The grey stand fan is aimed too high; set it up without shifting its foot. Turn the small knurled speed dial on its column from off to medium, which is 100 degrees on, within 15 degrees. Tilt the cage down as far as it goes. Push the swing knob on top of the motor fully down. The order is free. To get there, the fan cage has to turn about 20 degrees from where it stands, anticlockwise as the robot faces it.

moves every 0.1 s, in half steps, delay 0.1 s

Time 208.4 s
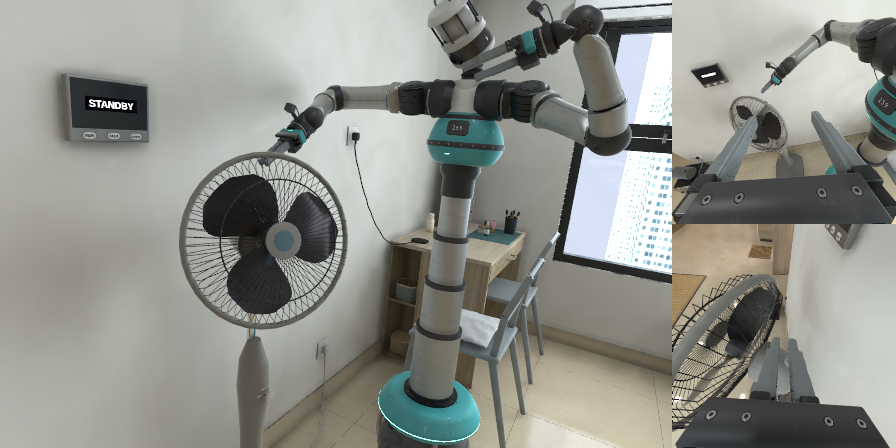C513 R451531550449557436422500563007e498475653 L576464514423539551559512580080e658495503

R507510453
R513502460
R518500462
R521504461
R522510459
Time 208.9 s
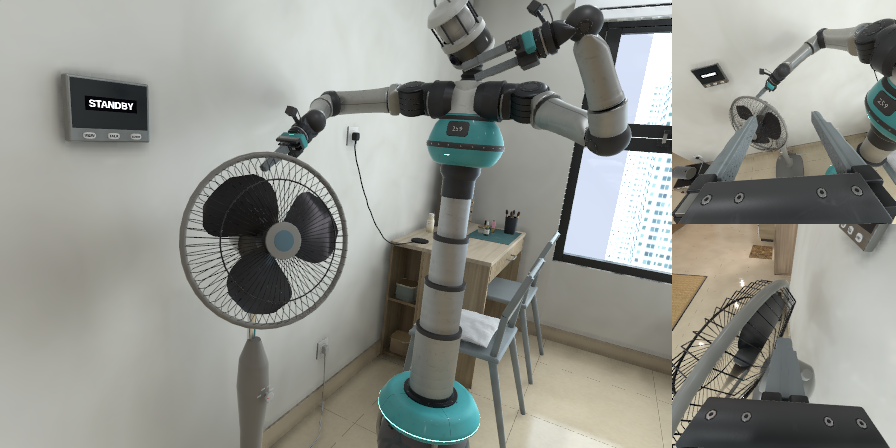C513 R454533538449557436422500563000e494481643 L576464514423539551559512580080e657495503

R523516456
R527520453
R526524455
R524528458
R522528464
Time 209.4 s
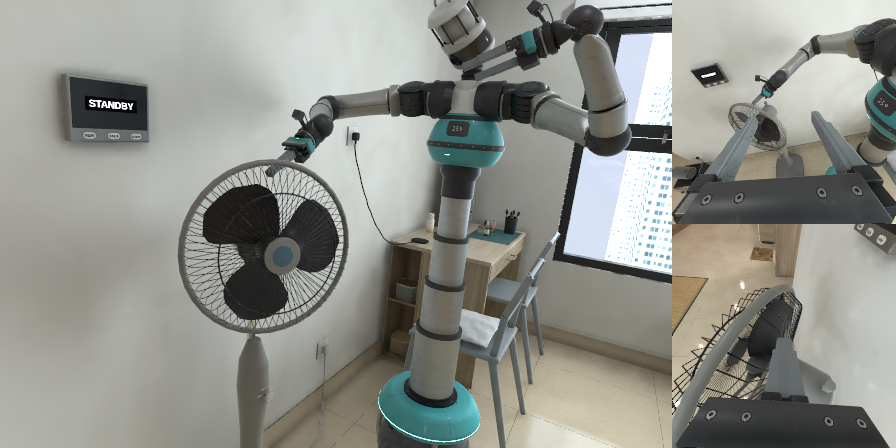C513 R459536528448556436423500563000e492486634 L576464514423539551559512580080e657495503

R520526469
R515522476
R512520483
R508516491
R506512496
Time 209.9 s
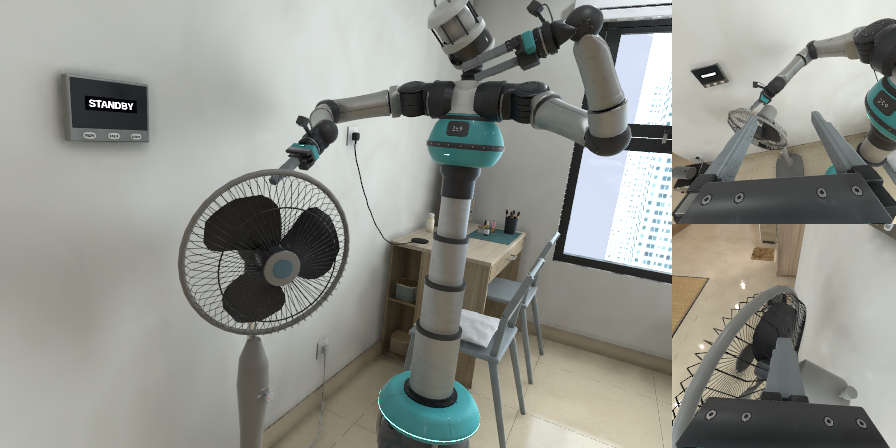C513 R463539522448556436423500563000e492490627 L576464514423539551559512580080e657495503

hold
hold
R506512496
R507516494
hold
hold
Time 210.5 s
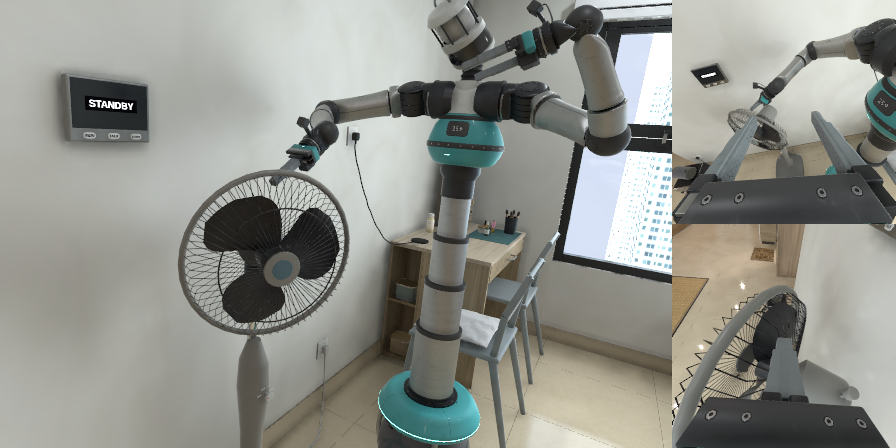C513 R463540521447556436423500564000e492490626 L576464515423539551559512580080e657495503

R507516494
hold
R505514498
R494506513
R483496534
R467490558503506499500
R458496573500512500500
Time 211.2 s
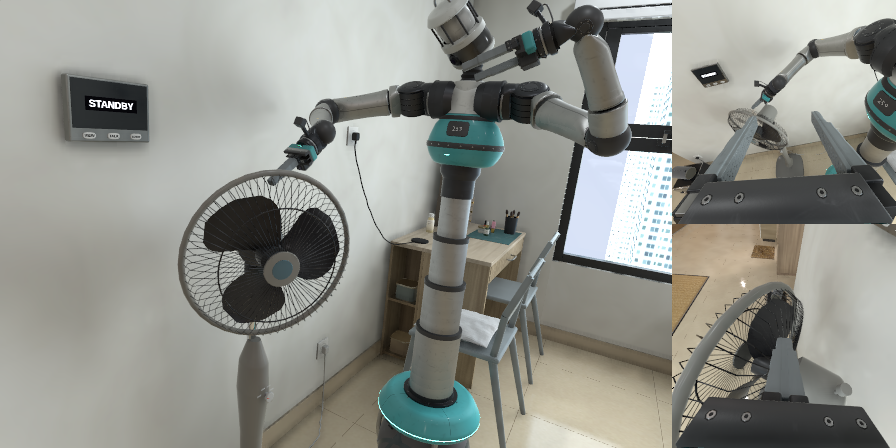C513 R460540526448557437423500563000e492489629 L576464514423539551559512580080e657495503

R455512579500518500500
R454522582500524500500
R454526582500526500500
R459528576500524500500
R470536550500516500500
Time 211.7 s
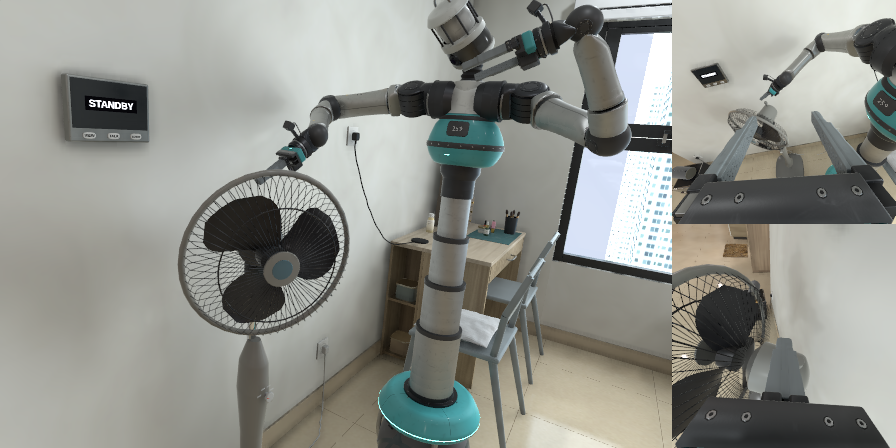C513 R448544547437557448436500577000e494485641 L576464514423539551559512580080e657495503

R482544523500508500500
R491544505
R497538501
R500530500
R500526500
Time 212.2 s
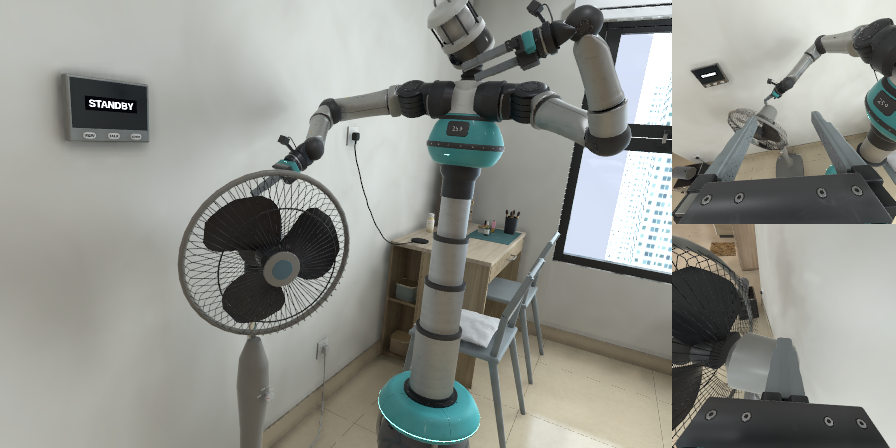C513 R445554552434557451441500581000e495488642 L576464514423539551559512580080e657495503

R500522500
R500522500503502499500
R498510499
R502508501
hold
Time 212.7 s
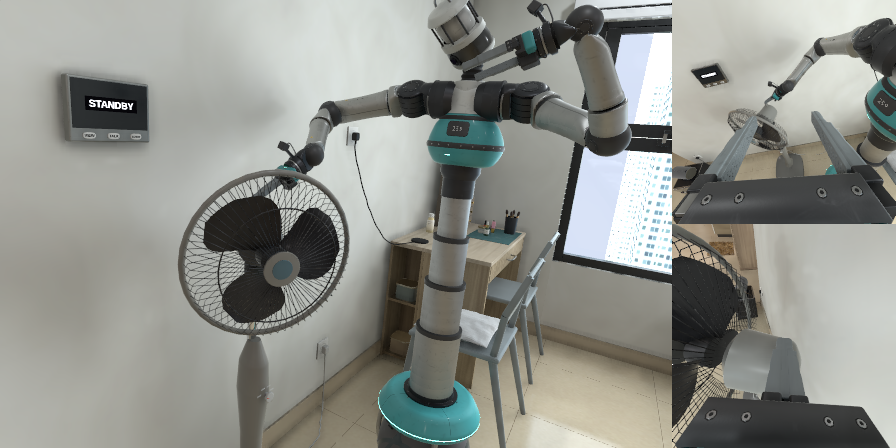C513 R445558552433557452441500581000e495490640 L576464514423539551559512580080e657495503

hold
R507488505
R514468508501500498514
R522460509499506497510
R538474512500514496525
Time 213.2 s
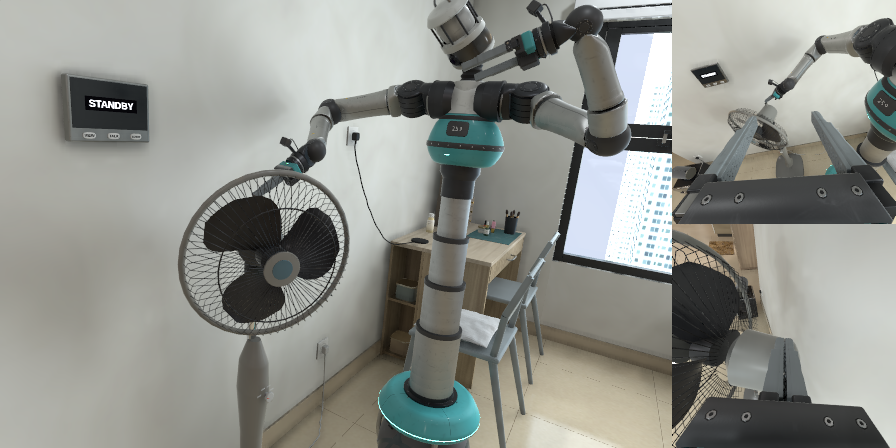C513 R447554553433557452442500581005e495488642 L576464514423539551559512580080e657495503

R555494515501522494500
R566508519501526494528
R576510530501528494500
R581502539501528494536
R573496538502522494500
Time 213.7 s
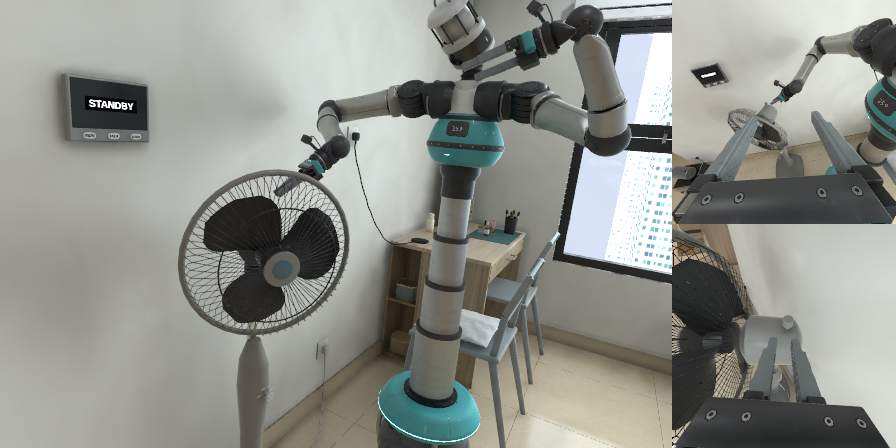C513 R463553559428561467461503592024e495489641 L576464514423539551559512580080e657495503

R555494530502516496500
R530496517501510498500
hold
hold
hold
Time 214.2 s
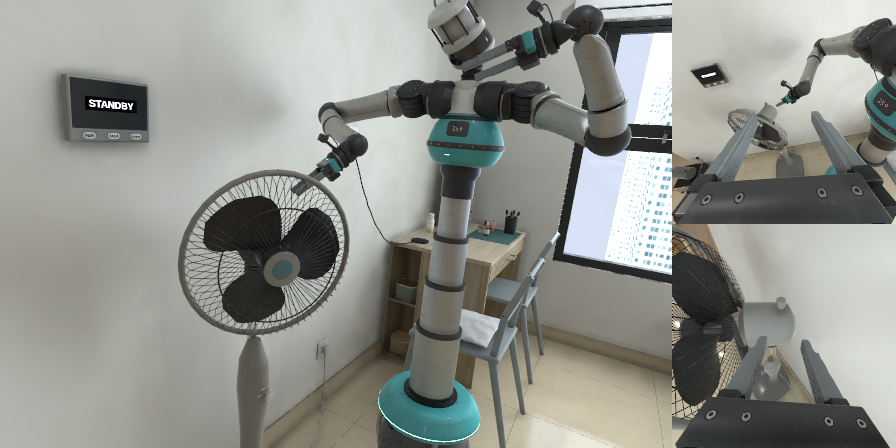C513 R473551565426563475470503595050e495491640 L576464514423539551559512580080e657495503

R500500500
hold
R500504500 L500504500
R500510500e497504497 L500510500e500510500
R500516500e497512497 L500516500e498516499
R500522500e498520499 L500522500e498522499
R500528500e500528500 L500528500e500528500
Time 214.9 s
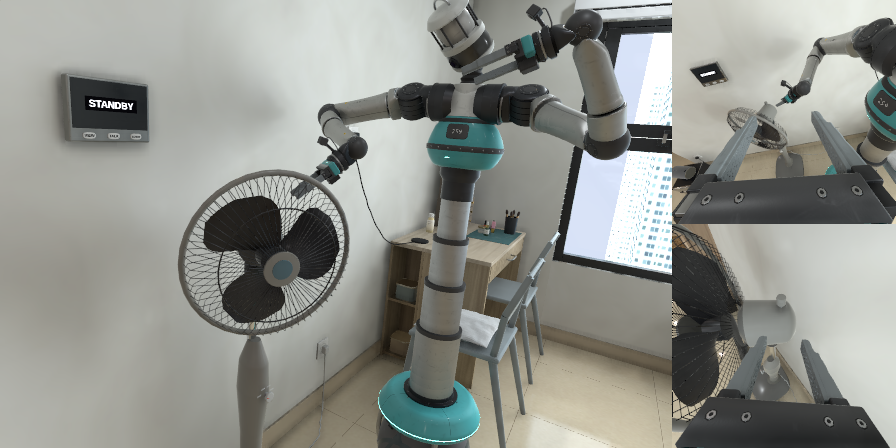C513 R473554565426563475470503595050e495492640 L576467514423539551559512580080e657497503

R500534500e500536500 L500534500e500536500
R500540500e500542500 L500542500e500540500
R500548500e500544500 L500546500e502546501
R500552500e501546498 L500552500e503548503
R500548500e501544498 L500548500e503546503
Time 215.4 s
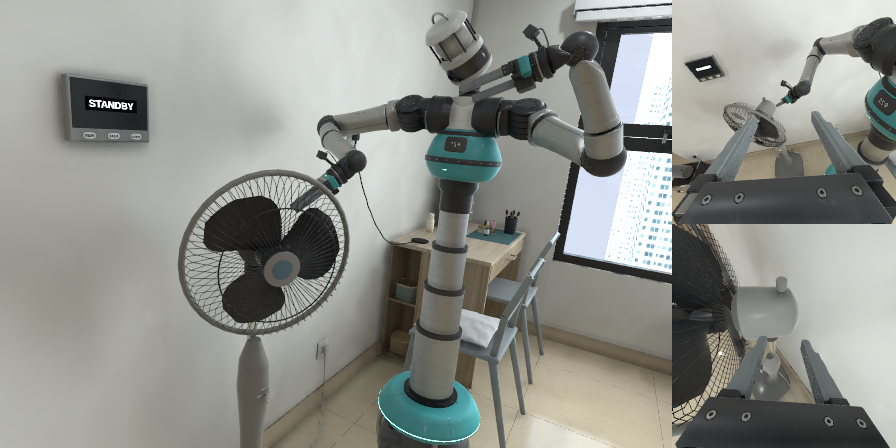C513 R473565565426563475470503595050e495502640 L576477514423539551559512580080e658507503

R500542500e500542500 L500542500e502540501
R500542500e500542500 L500542500e500540500
R500542500e500542500 L500542500e500542500
R500542500e500542500 L500542500e500542500
R500542500e500542500 L500542500e500542500
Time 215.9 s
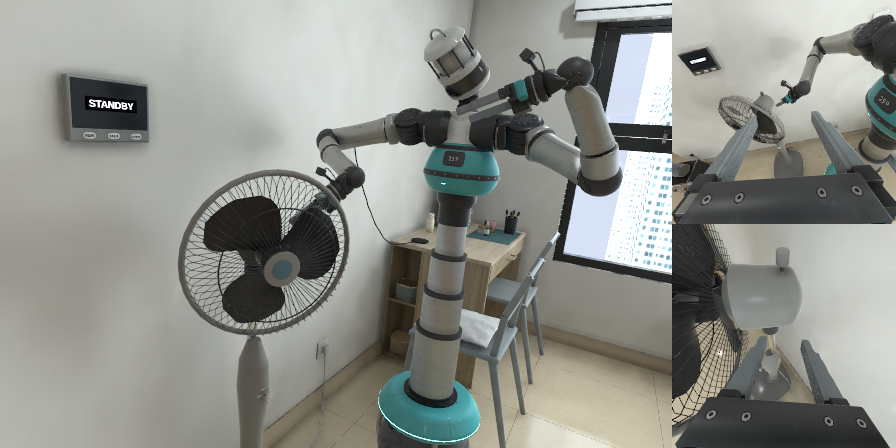C513 R473577565426563475470503595050e495514640 L576490514423539551559512580080e658519504

R500540500e500540500 L500540500e498540499
R500538500e500538500 L500538500e498538499
R500536500e500538500 L500536500e498538499
R500538500e500540500 L500538500e498538499
R500540500e500540500 L500538500e500538500
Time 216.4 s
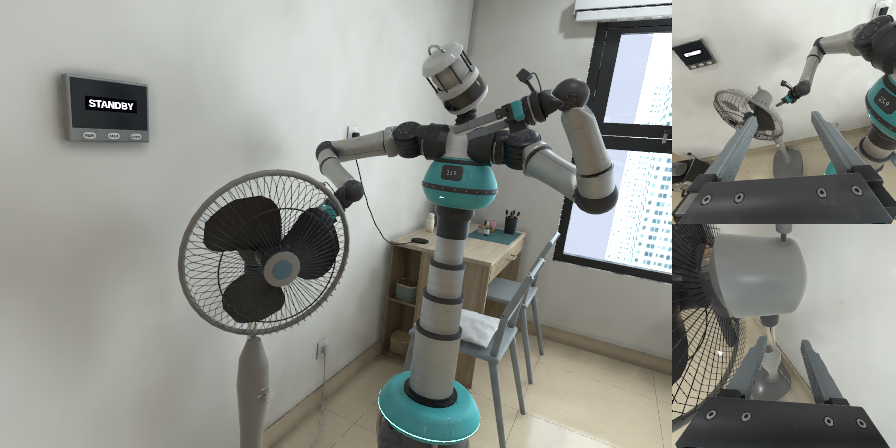C513 R473587565426563475470503595050e495524640 L576500514423539551559512580080e658530504

R500538500e500538500 L500538500e500538500
R500538500e500538500 L500540500e500538500
R500540500e500538500 L500540500e500540500
R500540500e500540500 L500540500e500540500
R500540500e500540500 L500540500e500540500
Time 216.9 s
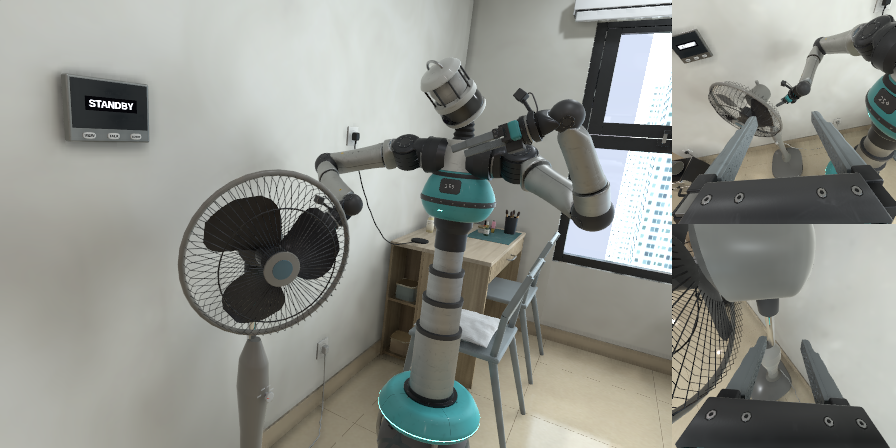C513 R473598565426563475470503595050e495535640 L576511514423539551559512580080e658540504

R500540500e500540500 L500540500e500540500
R500540500e500540500 L500540500e500540500
R500540500e500540500 L500540500e500538500
R500540500e500540500 L500540500e500538500
R500540500e500540500 L500540500e500540500
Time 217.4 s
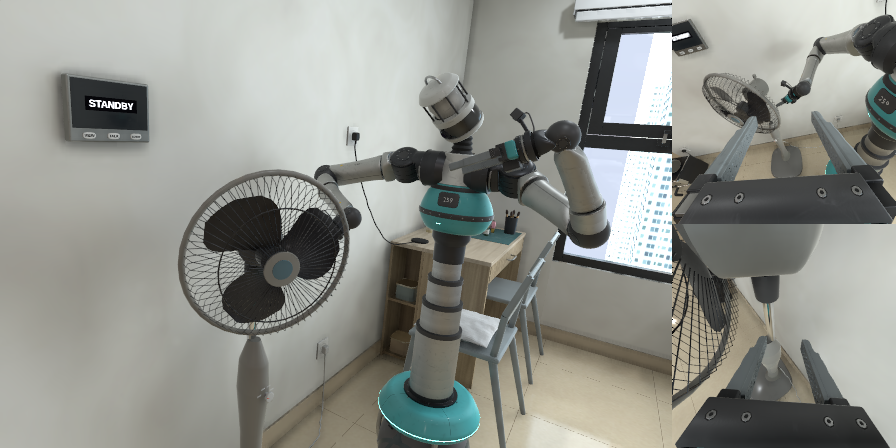C513 R473609565426563475470503595050e495546640 L576521514423539551559512580080e658551504

R500538500e500538500 L500538500e500538500
R500534500e500536500 L500534500e498536499
R500534500e500536500 L500534500e498536499
R500536500e500538500 L500538500e500538500
R500540500e500540500 L500542500e502540501
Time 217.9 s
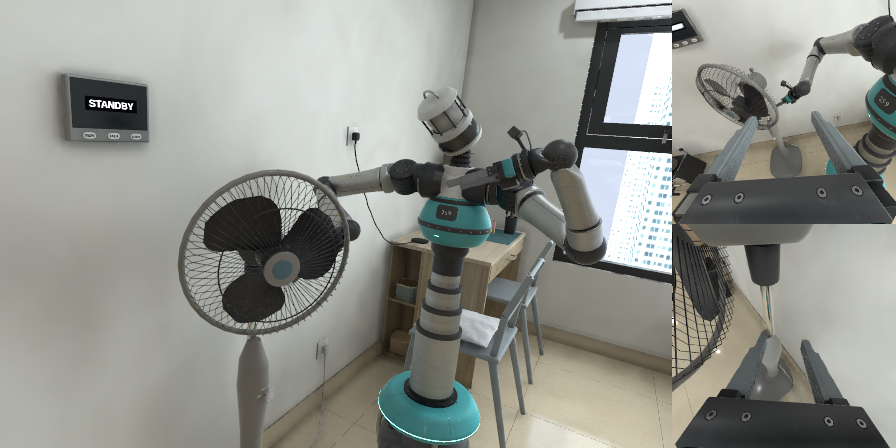C513 R473619565426563475470503595050e495556640 L576531514423539551559512580080e658561504

R500540500e500540500 L500540500e500540500
R500540500e500540500 L500538500e500538500
R500540500e500538500 L500540500e500538500
R500538500e500538500 L500538500e500538500
R500536500e500536500 L500536500e500536500
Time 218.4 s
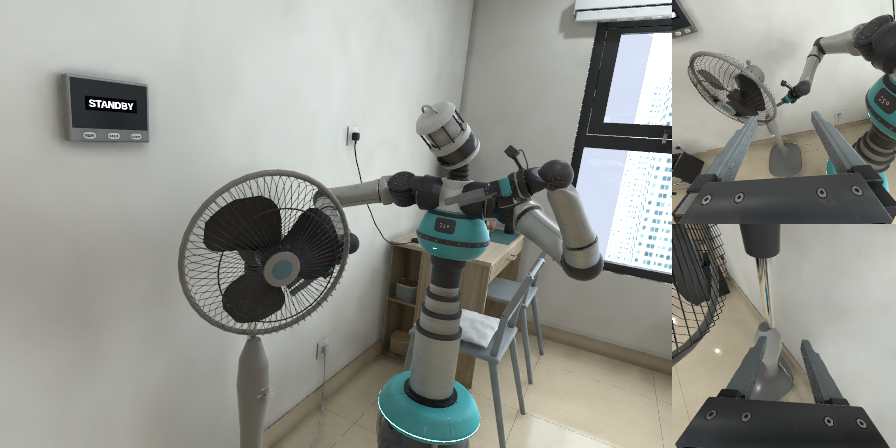C513 R473630565426563475470503595050e495567640 L576542514423539551559512580080e658572504

R499536502e500536500 L500536500e500536500
R500538500e500538500 L500538500e500538500
R500540500e500540500 L500538500e500538500
R500538500e500538500 L500538500e500538500
R500536500e500536500 L500536500e500538500
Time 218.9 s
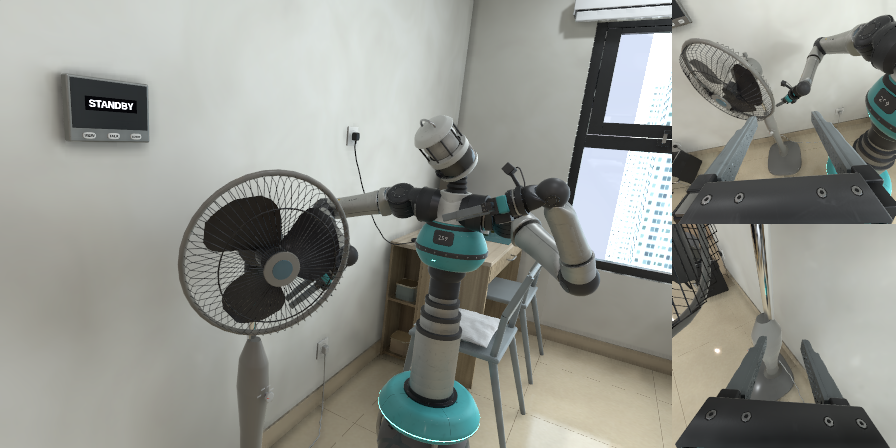C513 R473640565426563475470503595050e495577640 L576552514423539551559512580080e658582504

R500536500e500536500 L500536500e500536500
R500536500e500538500 L500536500e500536500
R500534500e500536500 L500534500e499536497
R502528501e499534502 L500528500e495532496
R500520500e499526502 L500520500e495524496
